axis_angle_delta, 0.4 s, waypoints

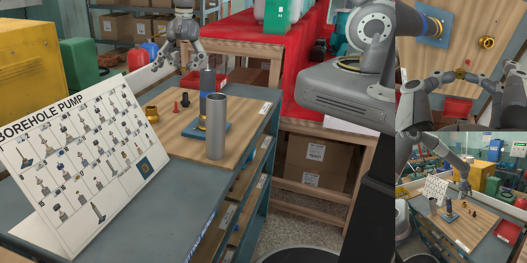R 626 127 213, 3 2 -100, 81 58 4, 18, tips 0 -24 158, 30 98 175, 0 17 160, -30 95 176. Base. Camera -238 860 546, 65 -60 -47, -68 -73 0

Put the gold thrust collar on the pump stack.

position: -9.3 1.2 5.0; rotation: -0.19 0.98 -0.02 0.8; gripper: 0.4; thumb: 0.0 0.4 -0.2; index: 0.0 0.0 0.0; middle: 0.0 -0.6 -0.3; ring: 0.0 0.0 0.0
base: 0.0 0.0 0.0
